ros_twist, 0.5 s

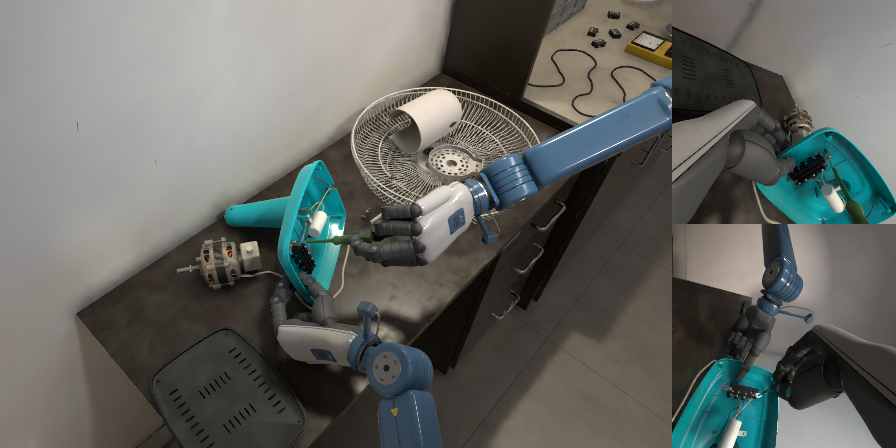R 691 -64 919, 79 51 -34, -45 86 24, 2, tips 21 54 176, 33 71 176, 8 83 177, -14 61 79, -31 60 72. L 763 32 816, 81 -55 -18, -48 -82 32, 2, tips 23 -55 175, 33 -79 177, 9 -79 177, -14 -61 79, -31 -59 73. Camera 324 402 1636, 45 -48 -75, -72 -69 2

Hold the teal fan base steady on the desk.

right_twist: {linear: {x: 0.005, y: 0.006, z: 0.002}, angular: {x: 0.00, y: 0.00, z: 0.00}}
right_gripper: {position: 0.000}
right_thumb: {thumb_x: 0.000, thumb_y: 0.000, thumb_z: 0.000}
right_index: {index_x: 0.000, index_y: 0.000, index_z: 0.000}
right_middle: {middle_x: 0.000, middle_y: 0.000, middle_z: 0.000}
right_ring: {ring_x: 0.000, ring_y: 0.000, ring_z: 0.000}
right_little: {little_x: 0.000, little_y: 0.000, little_z: 0.000}
left_twist: {linear: {x: 0.000, y: 0.000, z: 0.000}, angular: {x: 0.00, y: 0.00, z: 0.00}}
left_gripper: {position: 0.000}
left_thumb: {thumb_x: 0.000, thumb_y: 0.000, thumb_z: 0.000}
left_index: {index_x: 0.000, index_y: 0.000, index_z: 0.000}
left_middle: {middle_x: 0.000, middle_y: 0.000, middle_z: 0.000}
left_ring: {ring_x: 0.000, ring_y: 0.000, ring_z: 0.000}
left_little: {little_x: 0.000, little_y: 0.000, little_z: 0.000}
